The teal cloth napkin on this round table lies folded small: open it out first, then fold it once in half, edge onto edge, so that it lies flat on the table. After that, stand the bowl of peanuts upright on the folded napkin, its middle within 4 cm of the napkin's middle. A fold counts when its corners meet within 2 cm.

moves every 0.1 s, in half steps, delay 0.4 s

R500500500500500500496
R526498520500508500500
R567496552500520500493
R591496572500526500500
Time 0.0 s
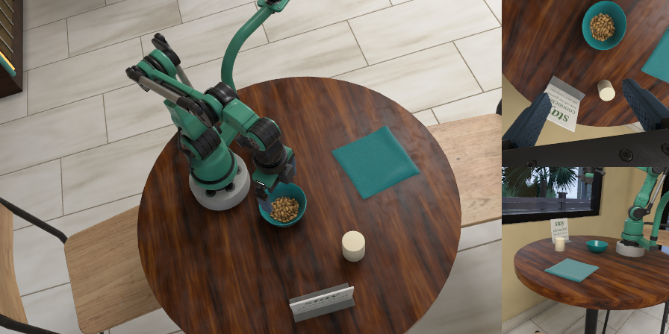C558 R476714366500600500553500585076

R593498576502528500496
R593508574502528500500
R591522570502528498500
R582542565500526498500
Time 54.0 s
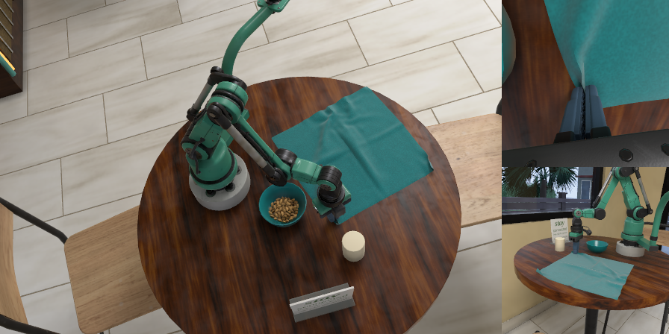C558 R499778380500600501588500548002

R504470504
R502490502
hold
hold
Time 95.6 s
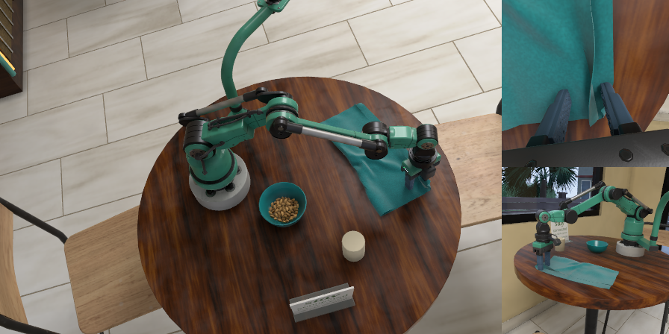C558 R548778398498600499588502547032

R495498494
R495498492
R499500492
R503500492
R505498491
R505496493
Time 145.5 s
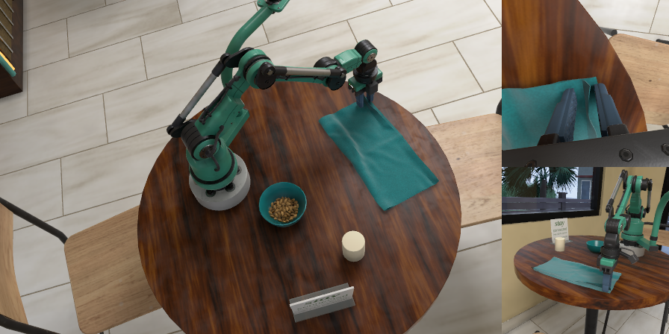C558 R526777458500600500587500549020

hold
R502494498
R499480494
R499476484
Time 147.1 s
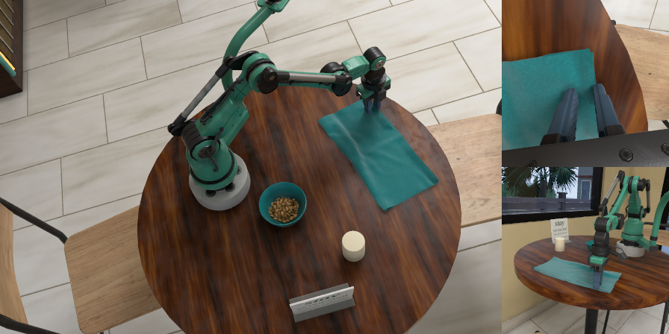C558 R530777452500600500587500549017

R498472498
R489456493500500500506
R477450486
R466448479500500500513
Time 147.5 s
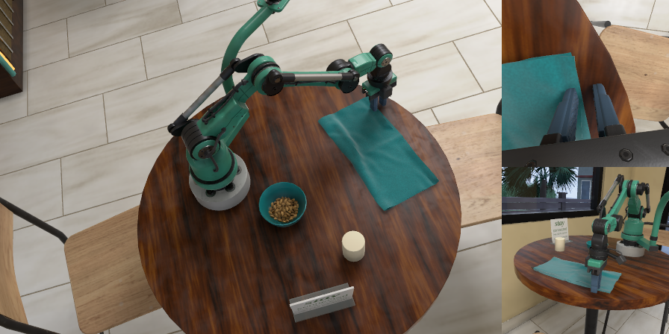C558 R534778454500600500587500549017

R460446478
R464458481
R483482492
hold
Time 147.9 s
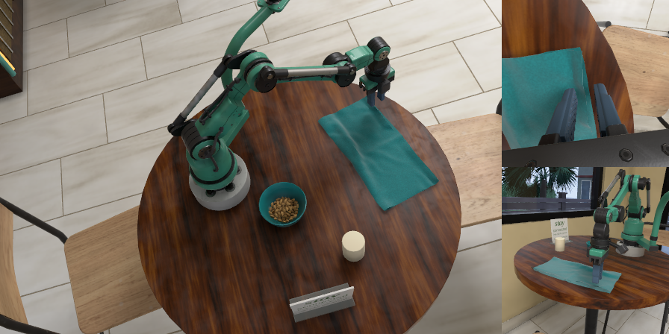C558 R531770453500600500587500549023

R500500500
hold
R493490489500504500500
R481470468500512500500
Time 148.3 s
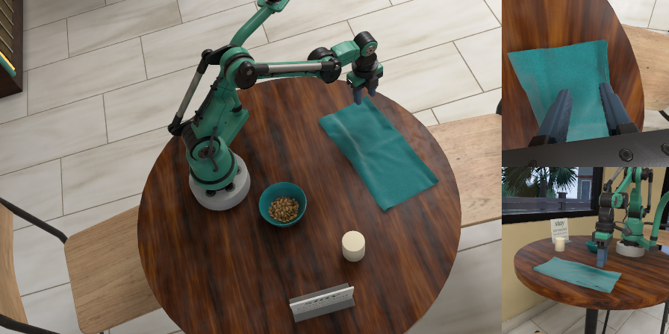C558 R524761449500600501587499550030

R464466439500522500500
R447480410500534500500
R438494395500542500500
R434498390498544502500
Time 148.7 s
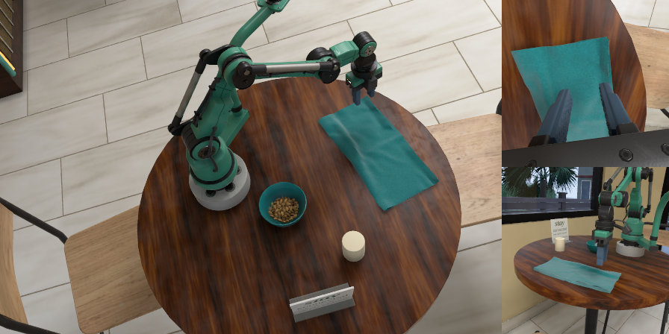C558 R523758446500600501589500546030

R433500388499544506500
R433500386501544510500
R433502386501544514500
R433504388500542518500
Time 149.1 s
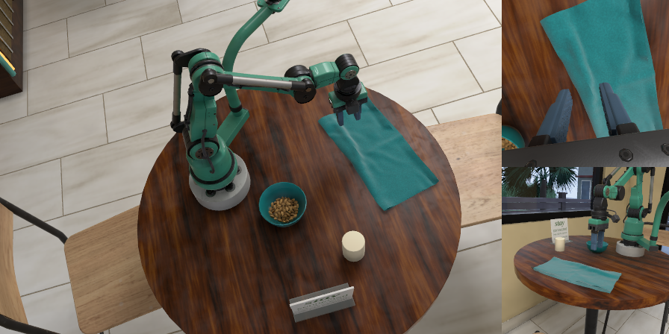C558 R511755427501600501597499522030

R433504388502542522500
R433504388502544522500
R450504416501532516500
R476502460501514508500
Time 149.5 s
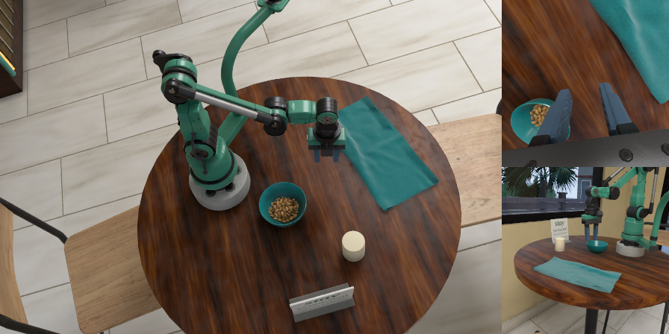C558 R497756402493600503599507489030

hold
hold
R500500500498500500500
hold
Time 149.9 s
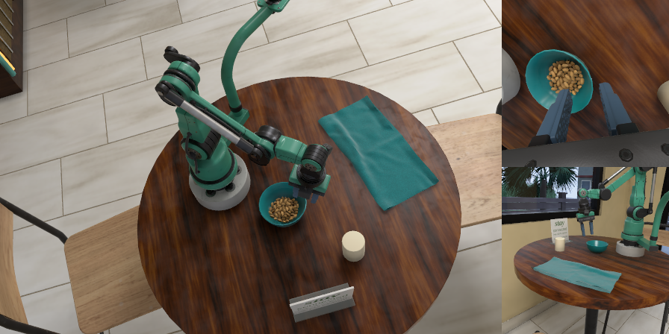C558 R484756382481598509591520464030

hold
R502528498
R504552498
R500554500
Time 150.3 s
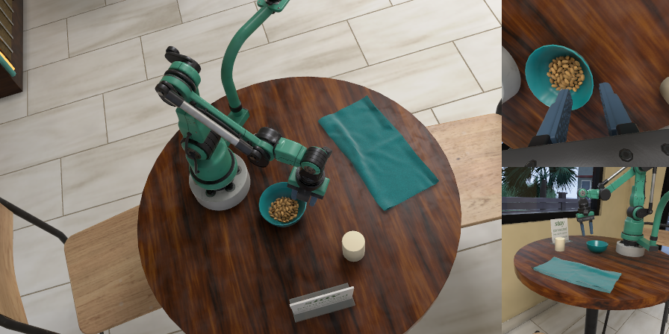C558 R484756382481598508591521463030

R496546502
R494540503
R494534503
R496522502
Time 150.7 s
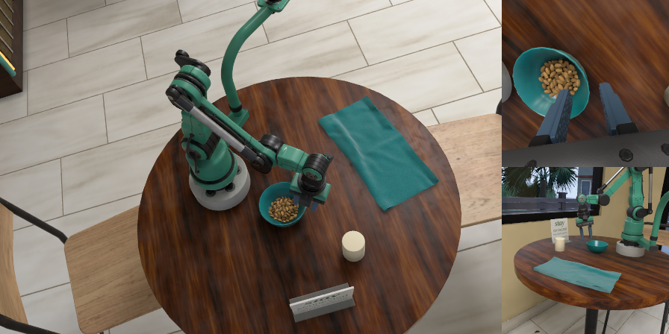C558 R485763382481598508591521463030

hold
hold
R500500500500500500470
hold
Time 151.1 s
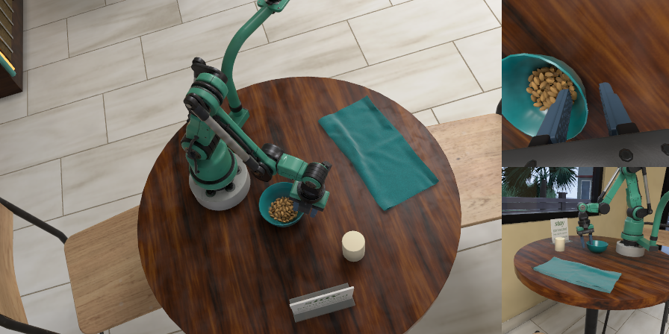C558 R483772382481598508591521463030

hold
hold
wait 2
R502502498
R502496498
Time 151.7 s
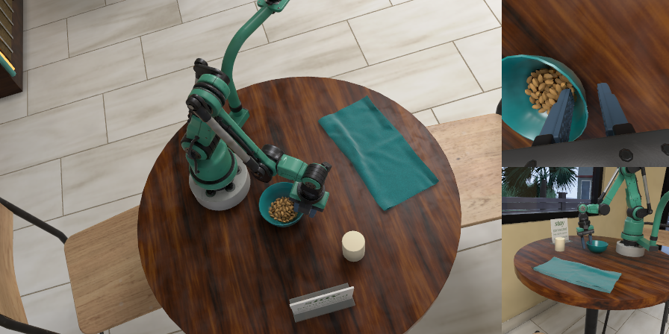C558 R483772382481598508591521463015

R502490498
R500478500
R500470500
R500466500
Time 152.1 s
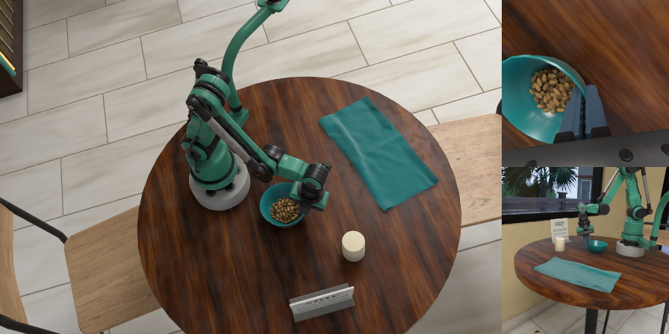C558 R483772382480598508590522463002

R500468500
R500480500
hold
hold
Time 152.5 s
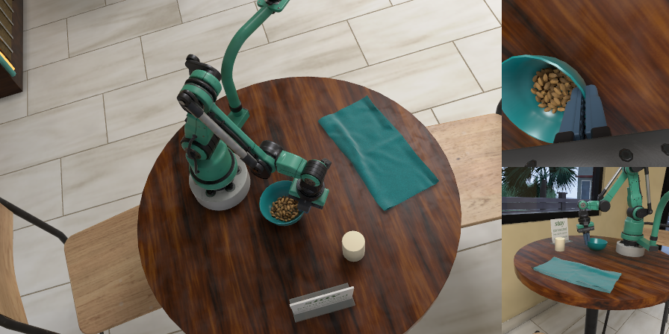C558 R483768382481598508591520463002

hold
hold
hold
R532498521500500502500
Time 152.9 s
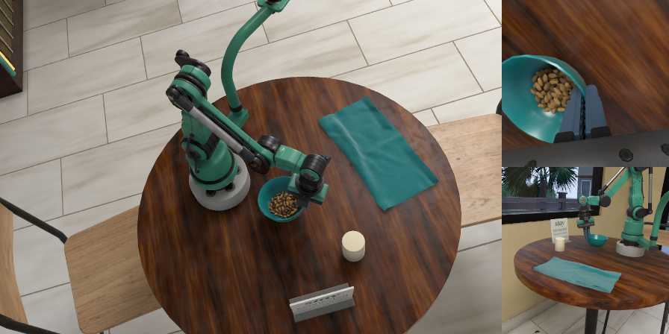C558 R483763382481598508591520463002

R562498540
R573498545
R575498547
R575498547
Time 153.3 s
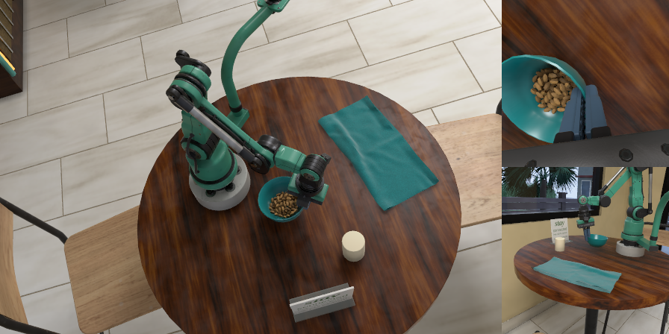C558 R483763382481598508591520463002

R575498547
R575498547
R575498547
R573498545
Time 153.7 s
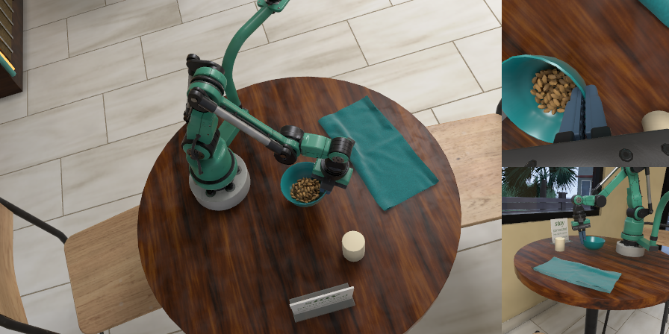C558 R500763393480598508591521463002

R575498547
R575498547
R573498545
R566504540
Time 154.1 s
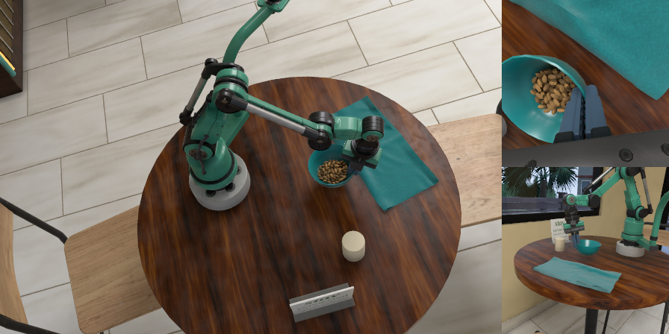C558 R515763402480598508591521463002

R553512533
R532528521
R515540511
R504530504
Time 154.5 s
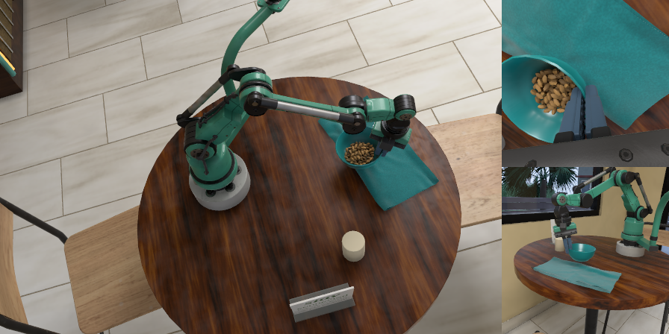C558 R531763412480598508591521463002

R502516500
R500510498
R500508498
R500506500
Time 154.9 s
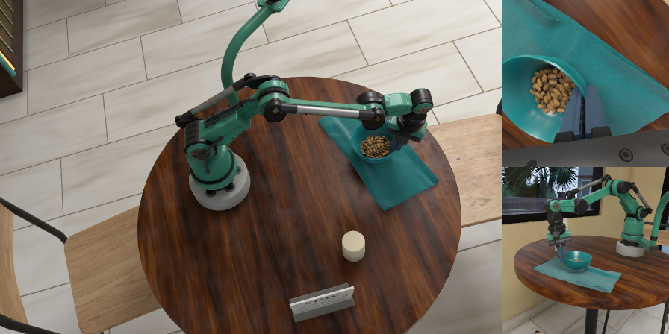C558 R539768417481598508591521463002

hold
hold
hold
hold
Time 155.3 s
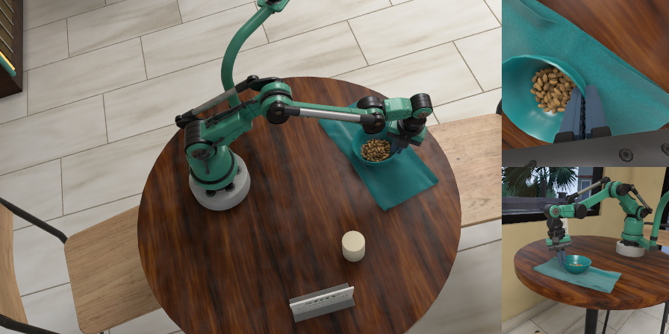C558 R539771417480598508591521463002

R500502500500500498523
hold
hold
hold
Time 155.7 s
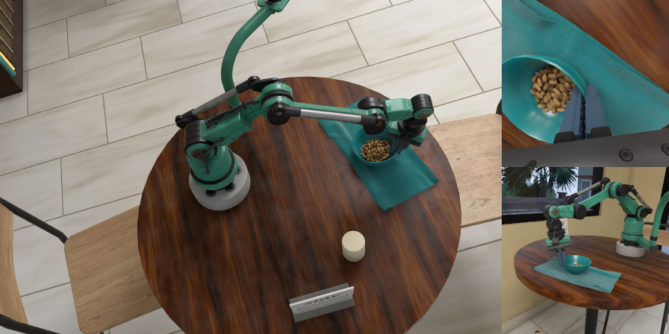C558 R539772417480598508591522463002

hold
hold
R500498500
R504480500
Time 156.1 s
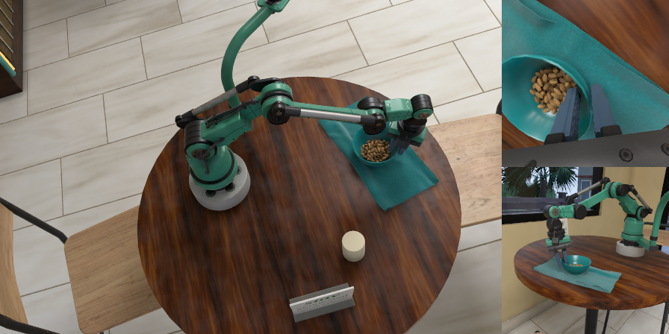C558 R539772417480598508591521463023

R508460497
R510446495
R510438495
R508430497500500498500
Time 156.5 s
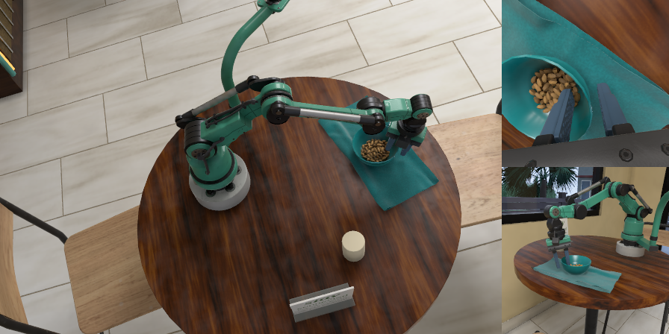C558 R539771417481598508591521463025

R506420497500500496500
R506414497500500496500
R506418497502500496500
R502446498
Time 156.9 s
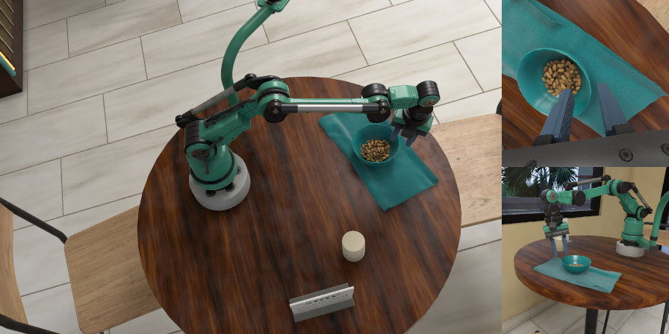C558 R541759416481598508591521463025

R500480500
hold
hold
hold
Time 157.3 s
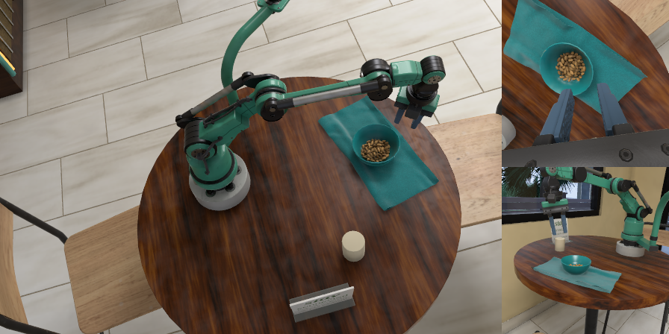C558 R542740415484598509591518463025

hold
hold
hold
hold
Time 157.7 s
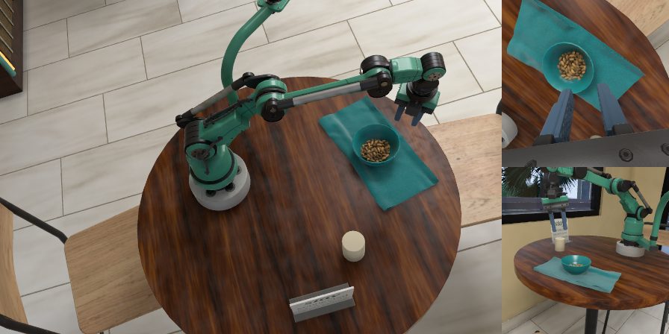C558 R542740415484598509591518463025

hold
hold
hold
hold
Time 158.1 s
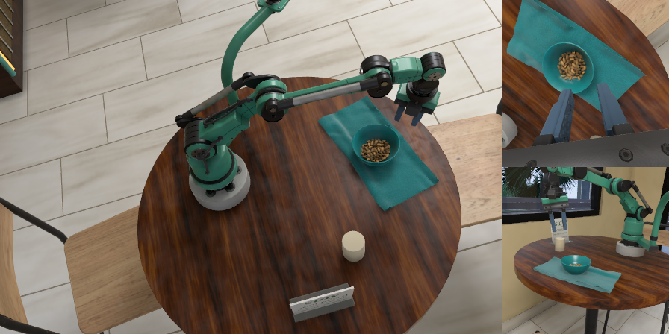C558 R542740415484598509591518463025

hold
hold
hold
hold
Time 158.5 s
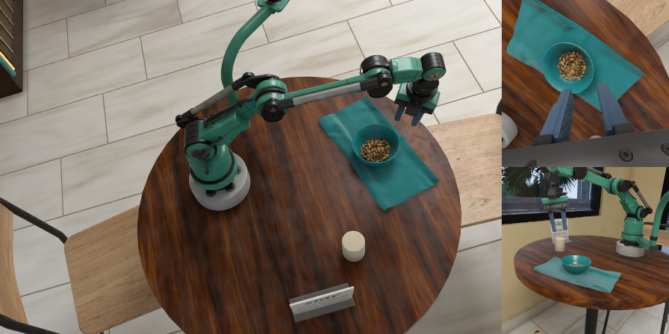C558 R542740415484598509591518463025

done
